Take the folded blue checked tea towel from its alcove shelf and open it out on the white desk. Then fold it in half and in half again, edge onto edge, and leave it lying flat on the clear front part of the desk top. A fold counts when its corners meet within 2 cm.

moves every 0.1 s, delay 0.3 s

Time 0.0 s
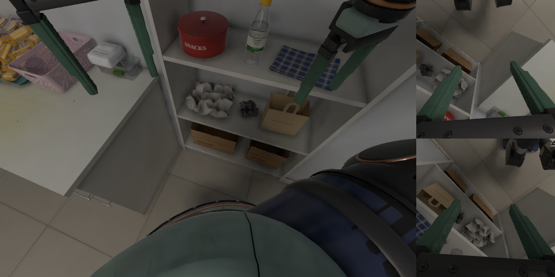C560 R553563311500600499409500458080e616519282 L466545301500600500409500459080e411499258 E475559

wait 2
R497501499499501502500
R492502498498502504500e500500500
R487503497497504506500e500498499
R483504495496506509500e500501499
R478504494494508512500e500501499
R473503494492510514500e501501499
R469501494491512516500e500501499
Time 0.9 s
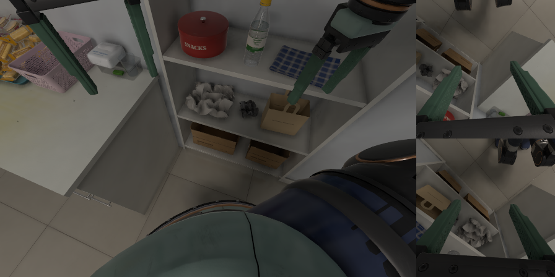C560 R548564310491599495407490464080e616519282 L466545301500600500409500459080e411499258 E475559

R465498494489515518500e501502498
R462494496487518520500e502503498
R461491500486520521500e502502497
R460486504483524522500e502502497
R461482510481527523500e502502496
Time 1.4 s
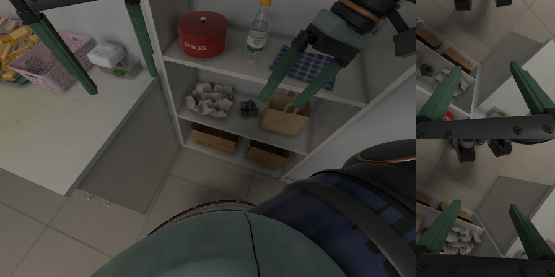C560 R530564307458589483410457493080e616519281 L466545301500600500409500459080e411499258 E475559

R464479518479529523500e502503497
R469477527477532523500e502502496
R476477537475535523500e503502495
R486479546473537524500e503504495
R497483553473538523500
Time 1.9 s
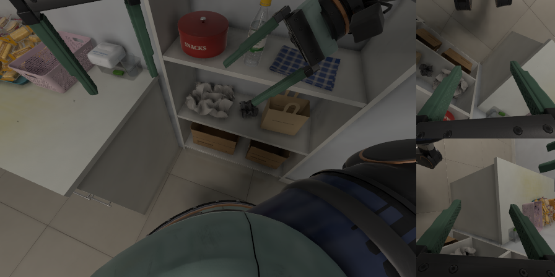C560 R510554314419557489447435554080e617520280 L466545301500600500409500459080e411499258 E475559

R508489560473540522500
R519496563474540520500
R529504562477539518500
R538510558480539515500
R545514551483538511500
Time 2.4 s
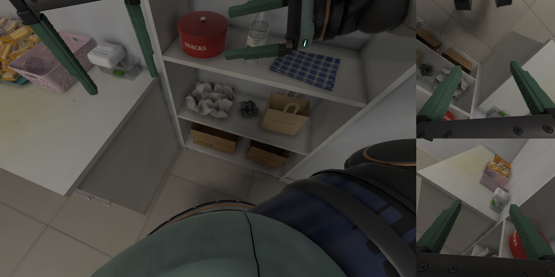C559 R516552346410525536528469591080e623527278 L470550303500600501408500460080e416504261 E475559

R552520544485538508500e499496497
R555524535487535506500e501501497
R559529526487534504500e500500498
R560530517487533501500e500497498
R560532508487532499500e499497500
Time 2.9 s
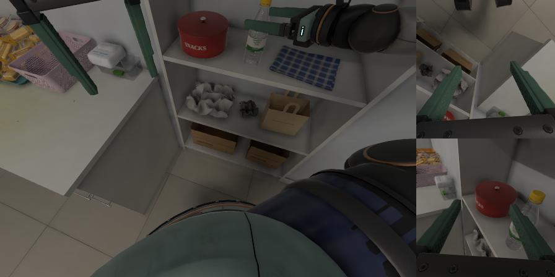C560 R536556371446528580584506554080e618521276 L466545301500600500409500459080e411499258 E475559

R557531500487529498500e500499499
R553529493488526498500
R549527487489524497500
R543524484489522497500e500499500
R537520483490519497500e501502500
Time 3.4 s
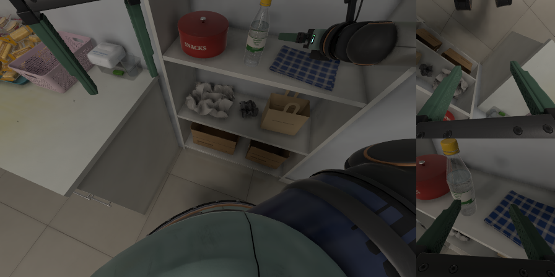C560 R567573374495549587599512499080e618520275 L466545301500600500409500459080e411499258 E475559

R532517483492516497500
R525513485494513497500
R519509487495510497500
R514506490495507498500e500501500
R509504494497504499500
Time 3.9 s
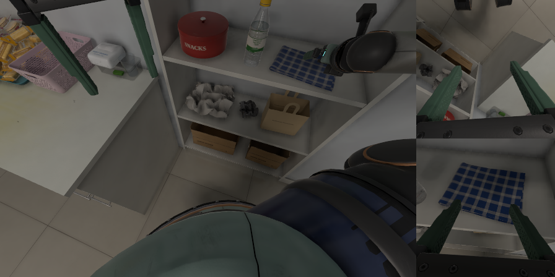C559 R592588365527562574593504463080e622524274 L470550303500600500408500460080e415504261 E475559

R504502498499502499500
hold
R499500500
hold
R500501501500500500460
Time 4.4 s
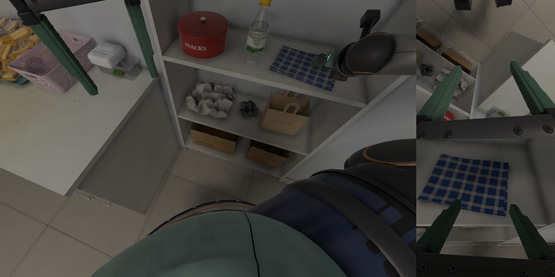C559 R597590362534564569590500456080e622524274 L470550303500600500408500460080e415504261 E475559

R510510509498502501460
R522522520496505502463
R528529525495506503500
R528530525495506503500
R518519516497505502500
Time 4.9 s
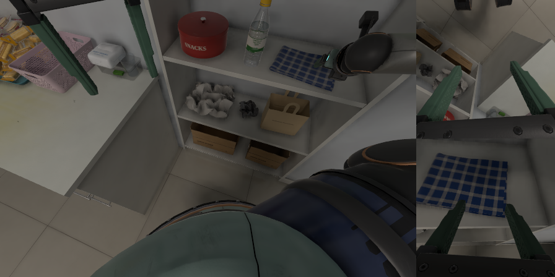C559 R601595367535567566588500453057e623526278 L470550304500600501408500460080e416504261 E475559

R507507506
R501500501
hold
hold
hold
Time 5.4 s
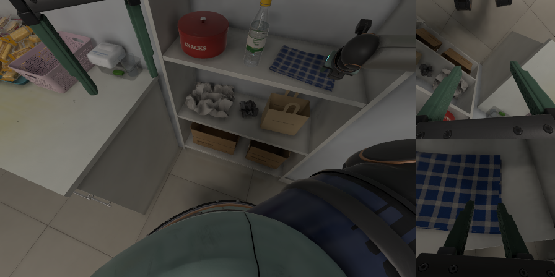C559 R609603374537571560585500447038e622532283 L470550303500600501408500460080e415504261 E475559

hold
R498507500500499500500
R497515500
R496519499500499500500
R496518499500499500500
R498511499
hold
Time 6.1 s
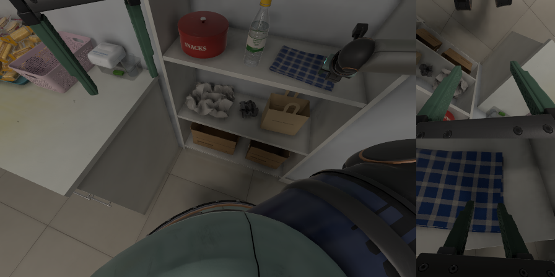C559 R608607374537571560585500448038e622535285 L470550304500600500408500460080e416504261 E475559

hold
hold
hold
R500503500
hold
R500500500500500500500
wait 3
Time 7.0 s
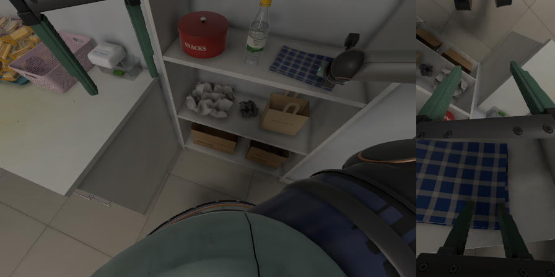C559 R608611374536570561586500449038e622536286 L470550303500600501408500460080e416504261 E475559

hold
hold
R500501500500500500497
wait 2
R500501500499500501497
hold
R500501500500500500497
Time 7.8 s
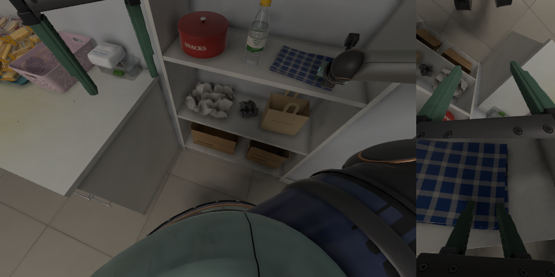C559 R608611373537570561586500449035e622536286 L470550303500600500408500460080e416504261 E475559

hold
R500501500500500500497
hold
R500501500500500500497
hold
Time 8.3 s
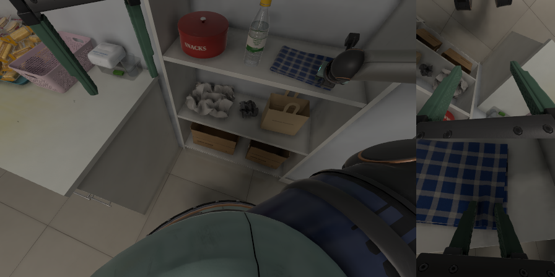C559 R608611373536570561586500449026e622536286 L470550303500600500408500460080e416504261 E475559

R500501500500500500497
hold
R500501500499500501497
hold
R501500500500500500497
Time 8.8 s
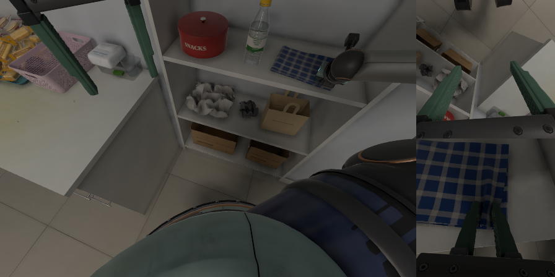C559 R607611373537570561586500449021e622536286 L470550303500600500408500460080e416504261 E475559

hold
R500501500500500500497
hold
R500501500500500500497
hold
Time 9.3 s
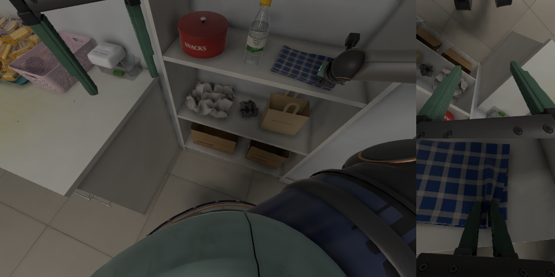C559 R608611373536571561586500449012e622535286 L470550303500600500408500460080e416504261 E475559

R500501500500500500497
hold
hold
hold
hold
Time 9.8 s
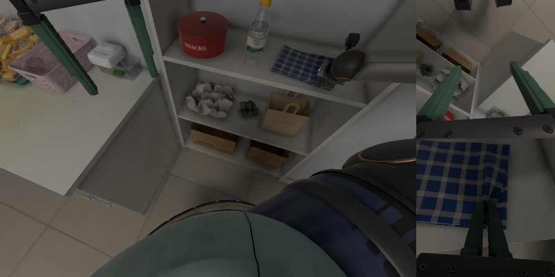C559 R608611373536570561586500449006e622535286 L470550303500600500408500460080e416504261 E475559

R500495500
R499489499
R499482499
R499478499
R499477498499500500500
R498478498
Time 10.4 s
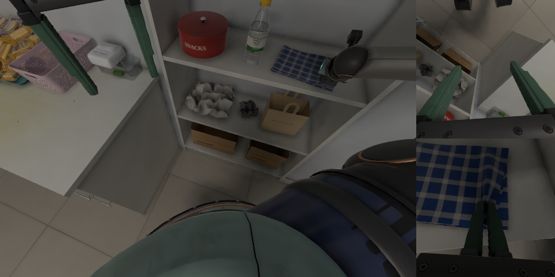C559 R607607373536570561586500449006e622533284 L470550303500600500408500460080e415504261 E475559

R499482498
R500487499
hold
R500499500
hold
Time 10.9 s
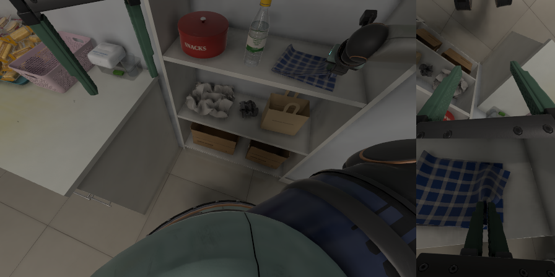C559 R607596372536571560586500449006e622528281 L470550303500600500408500460080e416504261 E475559

hold
R500505500
R501511501
R501517503
R501521503
R502522503
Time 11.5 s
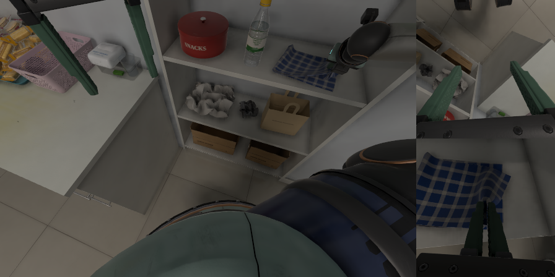C559 R607598372536571560586500449006e622529281 L470550303500600500408500460080e416504261 E475559

R502521502
R501517501
R500512500
R499506500
hold
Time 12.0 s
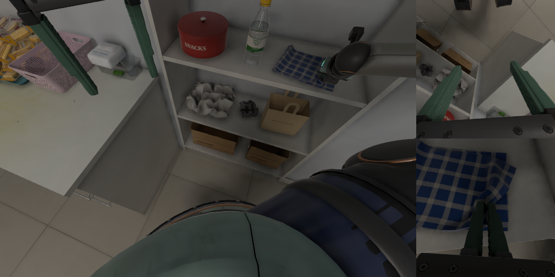C559 R608609373536571560586500449006e622534285 L470550303500600500408500460080e415504261 E475559

hold
hold
R500501500500500501514
hold
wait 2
R500501500499500500512
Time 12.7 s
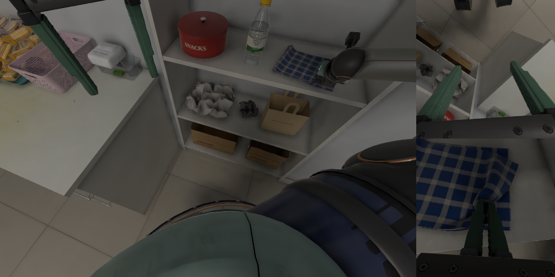C559 R608610373536571561586500449014e622535286 L470550303500600500408500460080e416504261 E475559

hold
hold
hold
R500501500500500500512
hold
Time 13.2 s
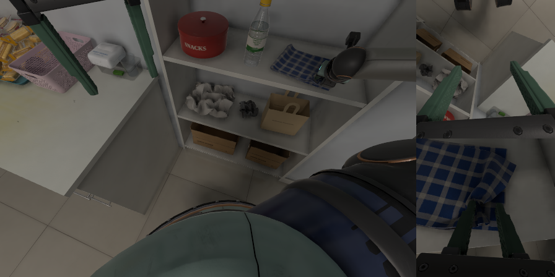C559 R608610373536571560586500449032e622535286 L470550303500600500408500460080e416504261 E475559

hold
hold
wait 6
R499490498500499500506
R497479497
R497474496
